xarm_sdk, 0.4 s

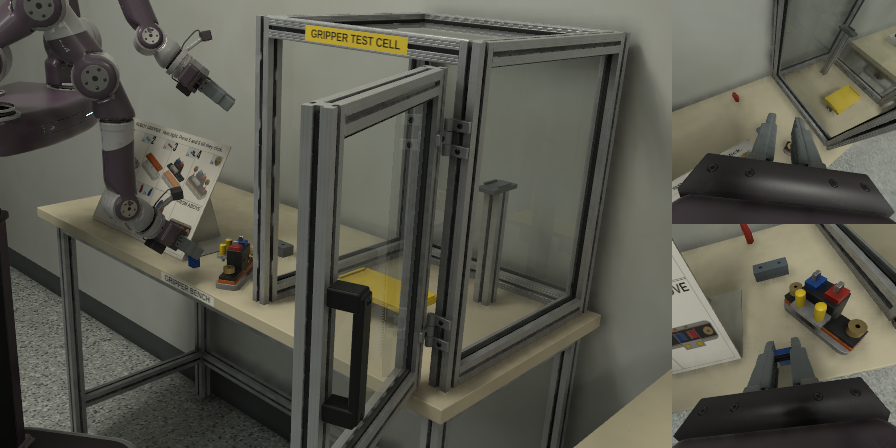R 401 42 61, 49 60 -63, 78 -63 0, 21. L 443 174 384, 76 20 -62, 25 -97 0, 24. Base. Camera 965 -1600 711, -13 94 -32, 99 16 4
right.set_servo_cartesian([400.8, 42.1, 60.9, 179.7, -51.2, 51.0])
right.set_gripper_position(191)
left.set_servo_cartesian([443.0, 174.3, 383.6, -179.8, -51.8, 14.3])
left.set_gripper_position(213)
base.move(0.0, 0.0, 0.0)

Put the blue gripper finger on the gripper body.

right.set_servo_cartesian([431.8, 52.5, 135.1, 180.2, -51.8, 64.2])
right.set_gripper_position(0)
left.set_servo_cartesian([442.6, 174.1, 383.8, -179.8, -51.8, 14.3])
base.move(-0.1, 0.0, 0.0)
